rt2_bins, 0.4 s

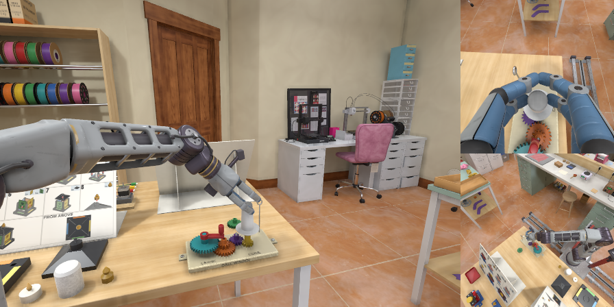R 589 -448 147, 6 -71 -70, -100 -9 0, 0, tips 18 -3 146, 18 7 146, -18 21 146, -18 -20 146. Camera 31 -253 424, 95 -23 -22, -24 -97 -2

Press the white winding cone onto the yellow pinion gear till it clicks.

0 129 128 124 128 128 129 255 128 128 128 128 128 128 128 128 128 128 128 128
